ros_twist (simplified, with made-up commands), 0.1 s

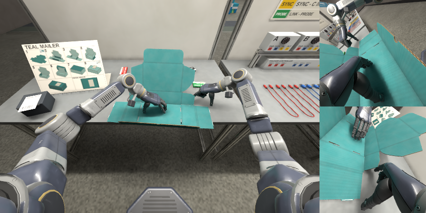R 610 -257 882, 3 6 -100, 45 89 7, 72, tips 15 -12 123, 15 106 123, 6 43 74, -10 40 66, -22 39 60. L 532 31 875, 1 -2 -100, -4 100 -2, 96, tips 16 9 123, 21 -104 125, 4 -106 125, -12 -107 121, -28 -104 102. Base. Head 0 49. Camera 112 0 1399, 66 0 -75, 0 -100 0

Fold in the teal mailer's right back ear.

right_twist: {linear: {x: -0.072, y: 0.054, z: 0.036}, angular: {x: 0.09, y: -0.04, z: 0.31}}
right_gripper: {position: 0.073}
right_thumb: {thumb_x: 0.000, thumb_y: 0.000, thumb_z: 0.000}
right_index: {index_x: 0.000, index_y: 0.000, index_z: 0.000}
right_middle: {middle_x: 0.000, middle_y: 0.000, middle_z: 0.000}
right_ring: {ring_x: 0.000, ring_y: 0.000, ring_z: 0.000}
right_little: {little_x: 0.000, little_y: 0.000, little_z: 0.000}
left_twist: {linear: {x: 0.000, y: 0.000, z: 0.000}, angular: {x: 0.00, y: 0.00, z: 0.00}}
left_gripper: {position: 0.096}
left_thumb: {thumb_x: 0.000, thumb_y: 0.000, thumb_z: 0.000}
left_index: {index_x: 0.000, index_y: 0.000, index_z: 0.000}
left_middle: {middle_x: 0.000, middle_y: 0.000, middle_z: 0.000}
left_ring: {ring_x: 0.000, ring_y: 0.000, ring_z: 0.000}
left_little: {little_x: 0.000, little_y: 0.000, little_z: 0.000}
cmd_vel: {linear: {x: 0.000, y: 0.000}, angular: {z: 0.00}}
head: {pan: 0.00, tilt: 0.00}
